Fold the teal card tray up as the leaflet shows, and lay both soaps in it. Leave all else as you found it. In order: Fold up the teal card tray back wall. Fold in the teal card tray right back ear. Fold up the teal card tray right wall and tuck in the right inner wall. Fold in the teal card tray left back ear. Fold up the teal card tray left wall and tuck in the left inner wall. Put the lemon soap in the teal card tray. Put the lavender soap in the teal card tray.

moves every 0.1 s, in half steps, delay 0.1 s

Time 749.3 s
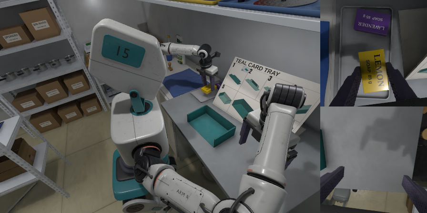C540 R564633323500600500531500405128e522594267 L555651459517598510553500415053e479587492

L453474414498506501500
L466482408499504503500e515466464
L482492400e530464450
L493496396500502500500e539468442
L499500394e545474436
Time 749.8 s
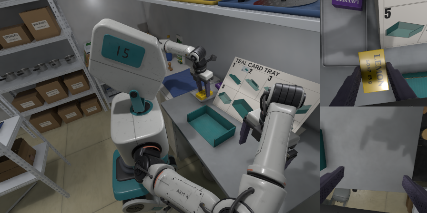C540 R563633323500600500532500405128e522594267 L545646434517598510550501414053e485578481

L503500392497502499500e546478431
L505500392e543482426
L505500392498502501500e541484419
L504500391e538488414
L504502391499502498500e533492413
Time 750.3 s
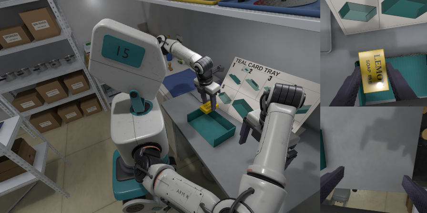C540 R564633323500600500532500405128e522594267 L546646404516598510549501413053e497573459

L503502392499504498500e530498412
L503500401e523502417
L504500438
L502500480
hold
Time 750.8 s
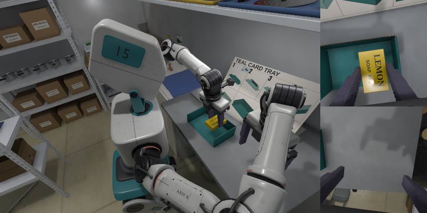C540 R564634323500600500531500405128e522594267 L546646381517598510548501412053e502573441

hold
hold
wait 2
L499498503
hold
L501500502
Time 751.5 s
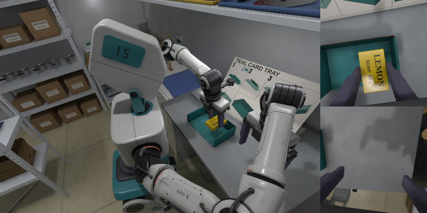C540 R564633323500600500532500405128e522594267 L546646381517598509548500412053e501573442

hold
hold
L500532500
L500566500
L500574500
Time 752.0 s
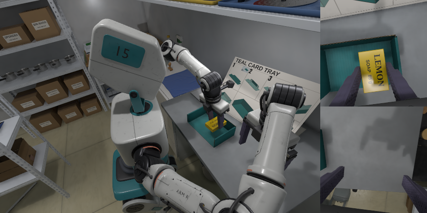C540 R563633323500600500532500405128e521594267 L547653381517598509548500412053e503575442

L499560498
L499542498
L500528500e505504497
L498516501e501498497
L500508500500500500516
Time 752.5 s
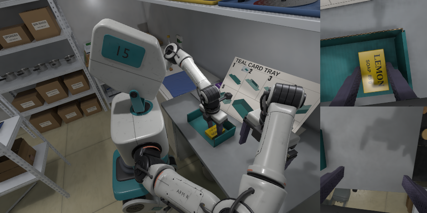C540 R564633323500600500532500405128e522594267 L547664381517598509548500412053e506578441

hold
hold
hold
hold
hold
L500456500
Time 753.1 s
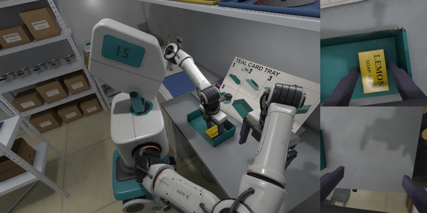C540 R563633323500600500532500405128e522594267 L547665381517598509548500412069e506578441

L499412503
L497406514498496501500
L496428531497490502500
L497460563493480504500e473486555
L495488593491470508500e472496579
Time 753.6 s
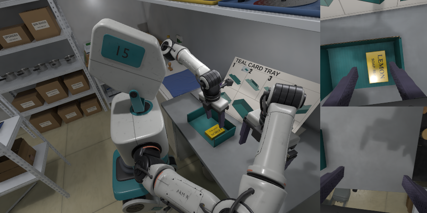C540 R564633323500600500532500405128e522594267 L546646386516598508552498415069e500572450

L494500606489466509500e470506590
L494502606491466508500
L493502604491466508500
L493502604491468508500
L494502606489468509500e456522573
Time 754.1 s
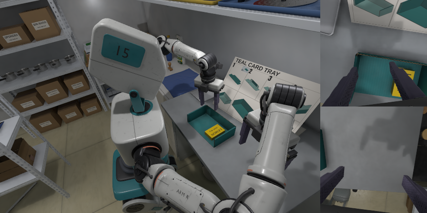C540 R563633323500600501532501405128e521594267 L545645415507600501577495436069e491577474

L494502606491466508500e454522565
L497500604491466508500e458526560
L502502600491466508500e464528551
L513506596490464506500e475526539
L528510589489462505500
